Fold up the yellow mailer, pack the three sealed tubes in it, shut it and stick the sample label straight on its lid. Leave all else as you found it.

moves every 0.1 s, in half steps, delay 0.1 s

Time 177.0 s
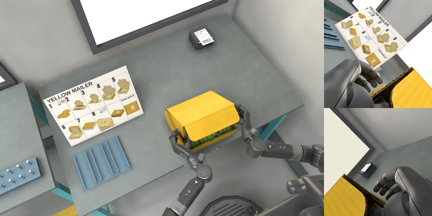C561 R571792399423515562562500578042t515519624i522575624m504577626r487572622l471571610e669796340 L511791373508515598600500492042t514482624i522425625m506424626r488429622l471428610e488790261

Rt500501500 Lt500499500m499499500
Rt500502500 Lt500498500
Rt500501500 Ll500499500
hold
hold
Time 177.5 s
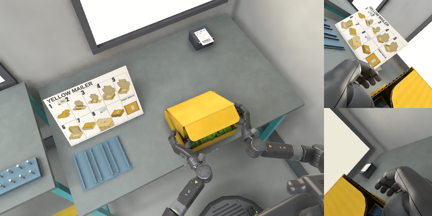C561 R572792399423515562562500578050t515515624i521579625m504580625r488580622l472582609e669796340 L511791373508515598600500492050t515485624i521420625m504421625r488420622l472418609e488790261

hold
R505500491 L503498492
R522500457e520524458 L513500457e512522459
R543498422e538538421 L520502420e525536420
R548492423506496493500e549524431 L514498416495506503500e513524410
R539486447512492483500 L498490439491514504500e491496425
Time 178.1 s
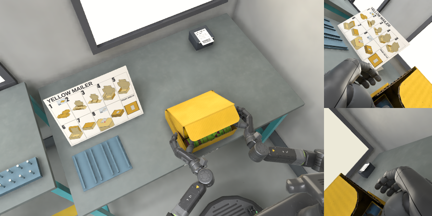C561 R577792390423515561562500578050t515515624i521579625m504580625r488580622l472582609e675800329 L514792363509516598600500491050t515485624i521420625m504421625r488420622l472418609e491794249

R524486480517486475500 L478490477485524505500e468468445
R514486498519484469500 L463490502480528505500e450448459
R513486505520484467500 L454488510478532506500e436428472
R513486505520484467500 L456486509477532506500
